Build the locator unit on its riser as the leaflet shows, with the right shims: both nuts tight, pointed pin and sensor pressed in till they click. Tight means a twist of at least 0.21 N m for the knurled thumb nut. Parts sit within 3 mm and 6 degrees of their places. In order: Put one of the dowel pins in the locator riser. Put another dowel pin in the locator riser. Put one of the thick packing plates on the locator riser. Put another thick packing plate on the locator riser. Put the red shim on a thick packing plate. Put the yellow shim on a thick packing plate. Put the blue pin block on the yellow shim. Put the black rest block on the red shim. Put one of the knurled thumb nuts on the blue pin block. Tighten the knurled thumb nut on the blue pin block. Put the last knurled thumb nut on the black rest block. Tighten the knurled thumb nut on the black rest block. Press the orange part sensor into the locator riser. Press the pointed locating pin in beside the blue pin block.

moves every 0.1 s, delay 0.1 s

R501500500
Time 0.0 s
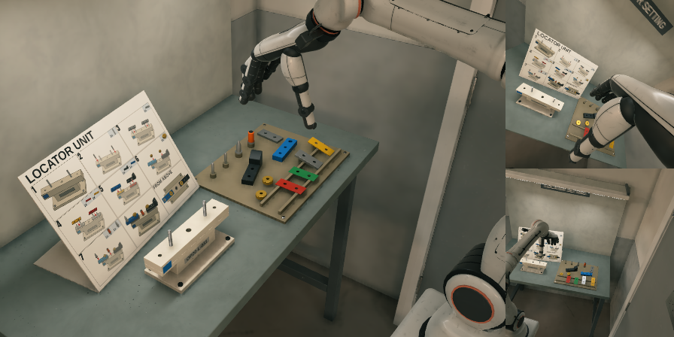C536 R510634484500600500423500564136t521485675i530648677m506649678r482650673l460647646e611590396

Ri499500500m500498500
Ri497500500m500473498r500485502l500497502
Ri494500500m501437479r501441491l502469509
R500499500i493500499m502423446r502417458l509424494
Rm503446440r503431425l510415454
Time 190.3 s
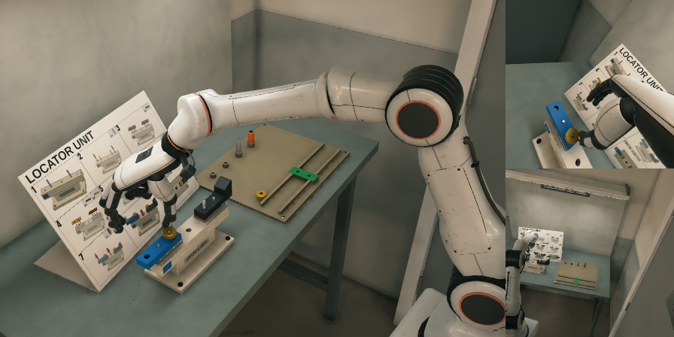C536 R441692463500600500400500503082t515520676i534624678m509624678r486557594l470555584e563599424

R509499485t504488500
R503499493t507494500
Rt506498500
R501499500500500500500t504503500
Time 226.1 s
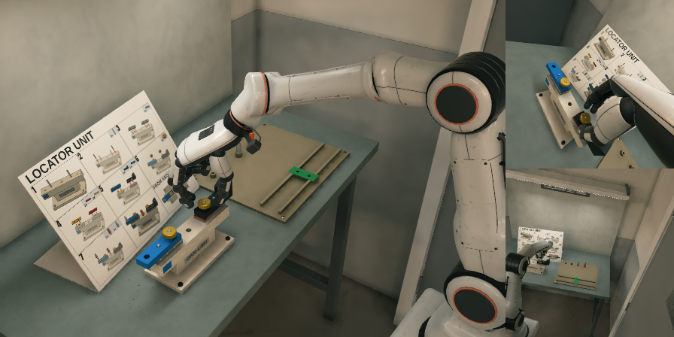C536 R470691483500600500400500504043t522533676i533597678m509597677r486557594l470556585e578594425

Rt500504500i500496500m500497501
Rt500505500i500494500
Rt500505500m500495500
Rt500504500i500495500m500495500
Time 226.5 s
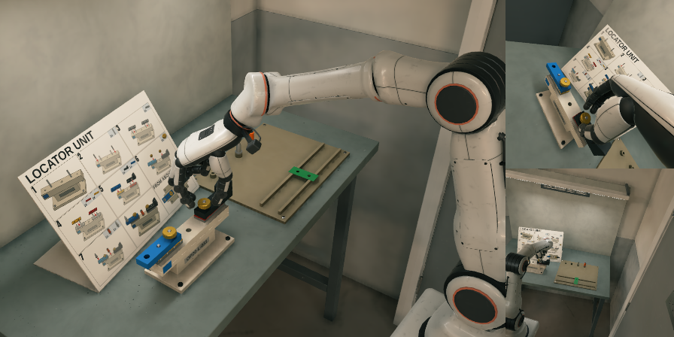C536 R470691483500600500400500504035t522538677i533593678m509595678r486557594l470556585e578594425

Rt500504500i500494500m500495500
Rt499504500i500494500m500495500
Rt499499500i500494500m500495500
Ri500494500m500495500
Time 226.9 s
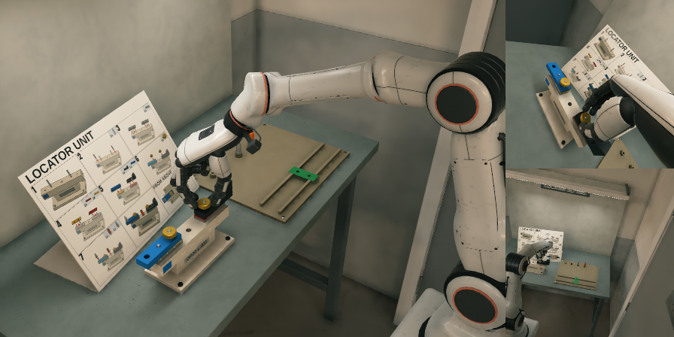C536 R470691483500600500400500504026t522541677i534587678m509589678r486557594l470556585e578594424

Ri500499500m500495500
Ri500500499m500495500
Rt500502500i500497499m500499500
Rt501515497i499490498m500494497r500500498l500500498
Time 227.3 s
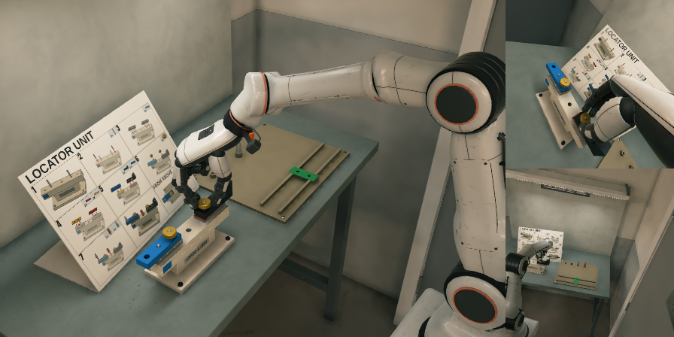C536 R470691483500600500400500504024t521539677i534585678m509584679r486557594l470556585e578594425

R502499499500504500500t502527492i497484495m499489494r500500496l501500496
R502501499500511500500t504537486i496480492m499483491r500500496
R502502499500516500500i496480492r500500496l501501496
R502502499500518500500t505535487i496479492m499483492r500500496l501501496
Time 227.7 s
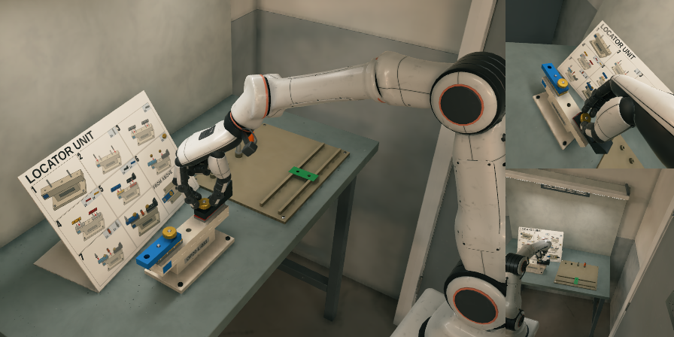C536 R470691483500600499401500515018t520544676i534583678m509584677r486557590l470556581e579593423

R502503498501519500500m499482492r500500496
R502505498501518500500t507531489i496481493r500501496l500501497
R503509497500518499500t505523491i497488495m499485493r500501496l500501497
R503510497500518499500
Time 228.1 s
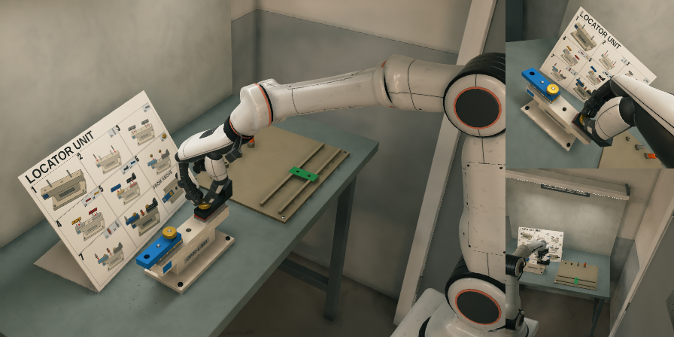C536 R470690483499600500409499541004t518554673i534575676m509583678r486557585l470557577e582592419

R503511497500518499500t507524490i497488495m499484492r499501497l500501497
R503512496500518498500
R503512496499519498500t507525490r499502498l500501498
R504512496499519498500
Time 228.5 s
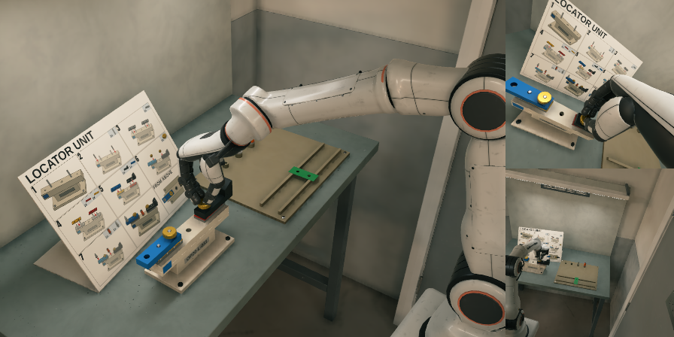C536 R470690483499600500423499564004t516554673i533575676m509583678r486558581l469558573e583591417

R504512497499514498500
R504512497499507498500r500502498l500501499
R504512497499503498500
hold
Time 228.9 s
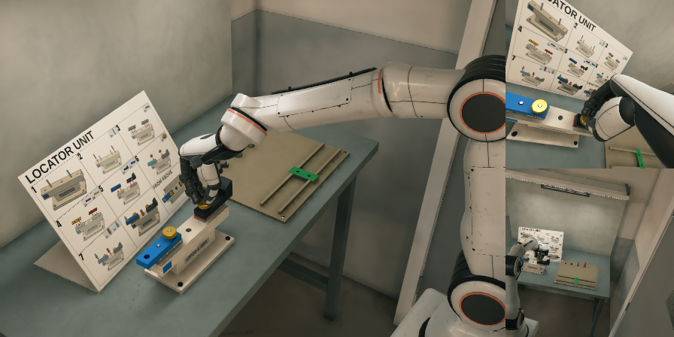C536 R470690483499600501435499576004t515554673i534574676m510584677r486560580l469560572e582591416

hold
Rt509520492i497492496m498485493r500500501l501499501
Rt508505499i500505500m499497497r500498506l502497504
Rt507487503i500518502m500510500r500497512l501498507
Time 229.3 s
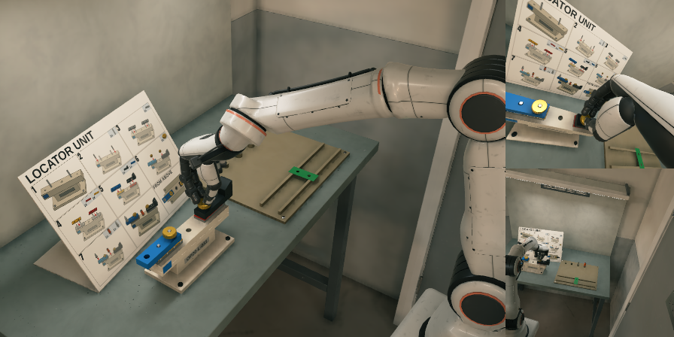C536 R469690483499600501435499576004t515554673i533575676m509584677r486561580l469559572e582591416

Rt506480504m500514501r500499508l501498507
Rt507475505i500520503m500515502r500499504
Rt507471506i500512501m500508501r500500503l500499502
Rt508469506i500506500m500501500l500500502
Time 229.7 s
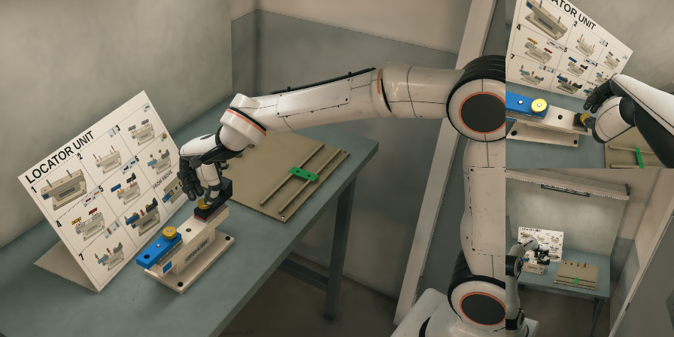C536 R470691483500600500435499576027t518551672i533598678m509600678r486558590l470556580e582591416

Rt509467506i500501500r500500503l500500502
Rt504483502r500499502l500500502
Rt498506500l500500502
R501495501t496512499
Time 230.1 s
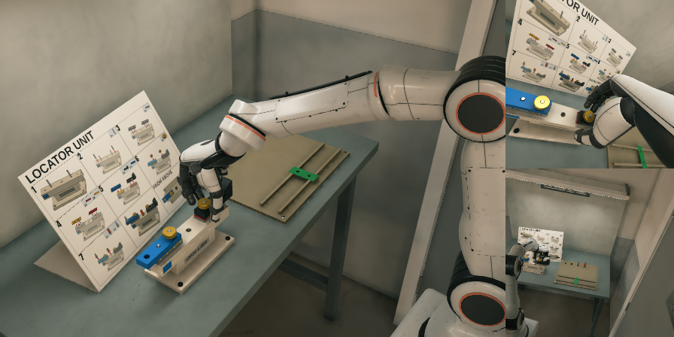C536 R470694482500600500435501576057t525521678i533599678m509599678r486557593l469556583e581592416

R501491503t497511499l501499502
R501491503500495501500
R502495501500487500500
R502498500500482500500
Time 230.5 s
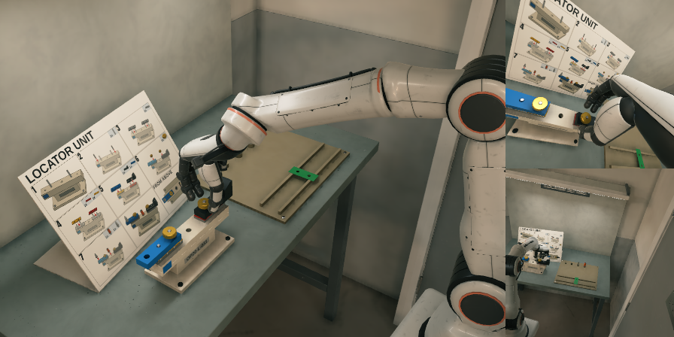C536 R470691483500600500431500572044t522534677i533599678m509599678r486557594l470555585e582591416

R501499500500481500500
R501499500500480501500
R501499501499480501500
R501499501499480501500
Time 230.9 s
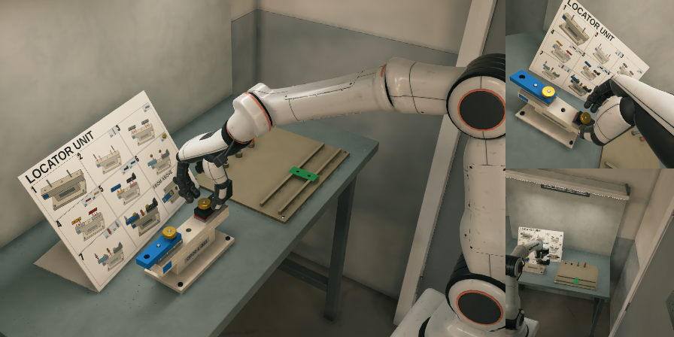C536 R470691483501600500413500549044t522534677i533599678m509599678r486557594l470555585e583591417

R501500500499479501500
R501500500499479501500
R501499500499479500500
R500499500499480500500
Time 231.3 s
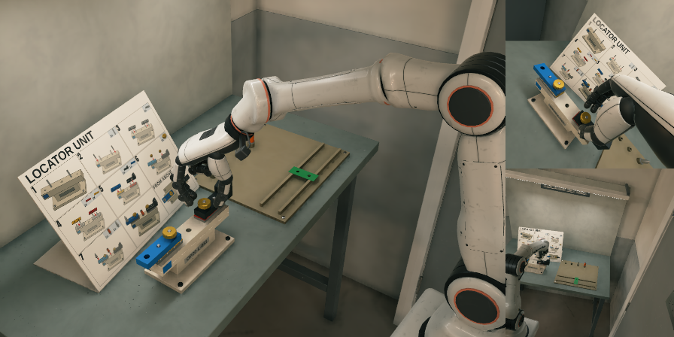C536 R470691483501600500402500520044t522534677i533599678m509599678r486557594l470555585e581592421

R501500500499486501500
hold
R501499499
hold
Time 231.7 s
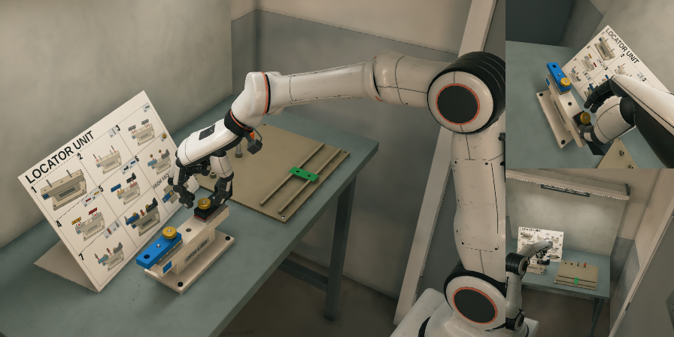C536 R470691483500600500400500503044t522534677i533599678m509599678r486557594l470555585e579593424

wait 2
Rt500504500i500495500m500495500
Rt500505500
Ri500495500m500495500
Rt499505500i500494500m500495500
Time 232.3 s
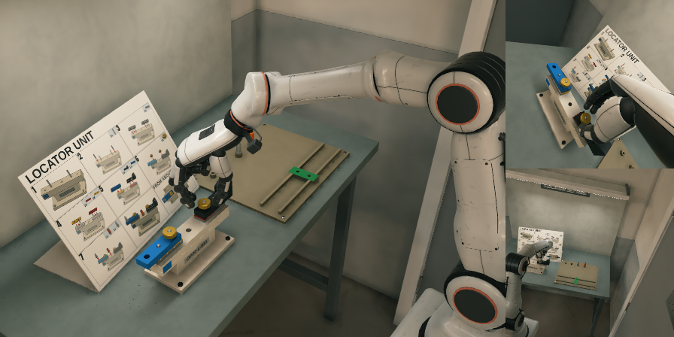C536 R470691483500600500400500504035t522538677i533594678m509594678r486557594l470555585e579593424

Rt499505500m500495500
Rt500505500i500494500m500495500
Rt500505500i500494500m500495500
Rt500500499i500494500m500495500
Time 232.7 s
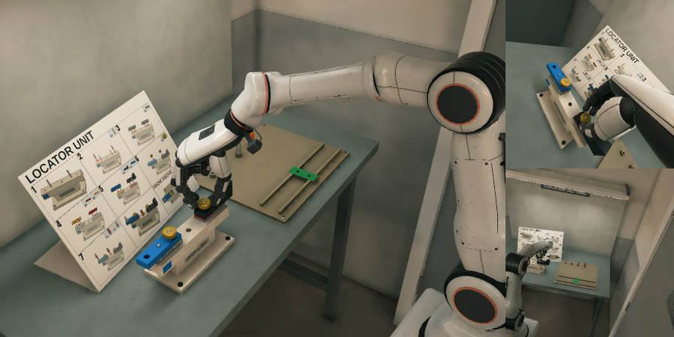C536 R470691483500600500400500504025t521542677i533588678m509588678r486557594l470555585e579593424

R501499500t500499500i500494500m500494500
Rt501512497i499495498m500495498r500500499l500500499
Rt502527493i498489496m500490495r500500496l501501497
Rt504539486i497484493m499485492l501501496
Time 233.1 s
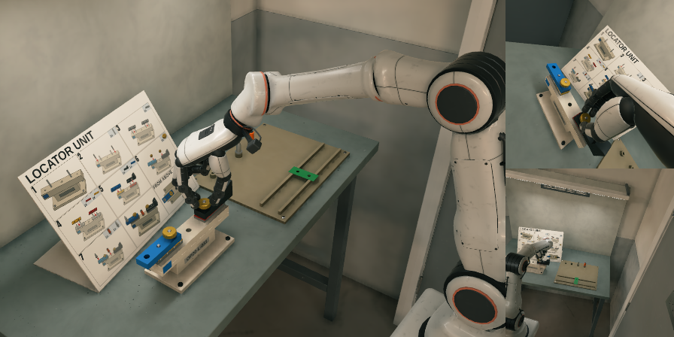C536 R470691483500600500400500504020t521543677i533584678m509585678r486557593l470555584e579593424

Rt504538485i497483493m499484492r500500496l501501496
Rt504534487i497483493r500500496l501501496
R501503499500503500500t503524490i498489496r500500496
R501504499500510500500t503525490i498488496r500501496l500501497
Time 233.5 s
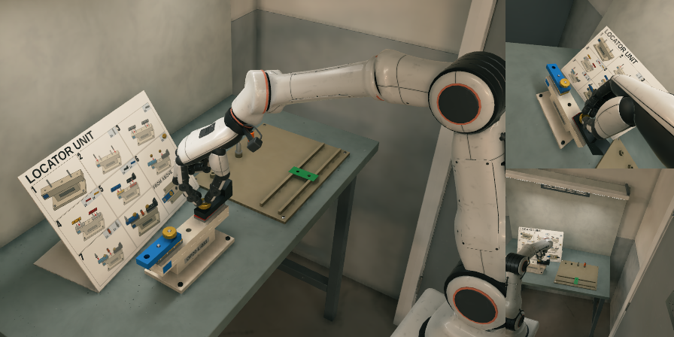C536 R470690483500600500400500504005t522555674i533579676m509583677r486557588l470557579e579593424

R501506499500515500500t504526489r500501496l500500497
R502507499500518499500t505527488i498488495m499484492r499501496l500501497
R502508499500519499500
R502509499501519499500r499501497l500501497
